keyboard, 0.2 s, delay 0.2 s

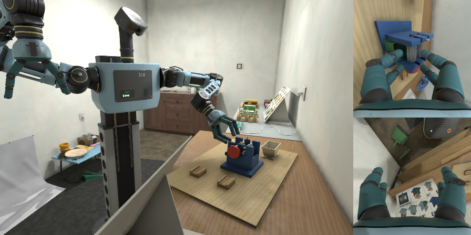R -381 60 556, 0 100 0, 79 0 61, 112, tips 19 -66 131, 19 66 131, -19 66 131, -19 -66 131. L 232 286 822, 56 64 -52, 49 -77 -41, 35, tips 18 26 131, 19 -26 131, -19 -26 131, -19 26 131. Base. Camera 416, 0 24 97, 100 0 0

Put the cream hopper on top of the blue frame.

L> d1 r3 w2 i1 j1 z2 thumb 0 3 0 index 0 -2 0 middle 0 -2 0 ring 0 3 0
